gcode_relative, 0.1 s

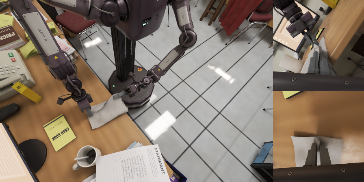R 267 -521 22, 41 -7 -91, -90 14 -42, 7. L 269 -353 23, -17 -98 -2, -44 10 -89, 2. Camera 577 -499 712, -33 34 -88, 64 77 6

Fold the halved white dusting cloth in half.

T1 G91 G1 X-0.7 Y-0.7 Z0.0 A0.2 B-0.4 C0.1 S25.6
T2 G91 G1 X0.0 Y0.0 Z0.0 A0.0 B0.0 C0.0 S19.3
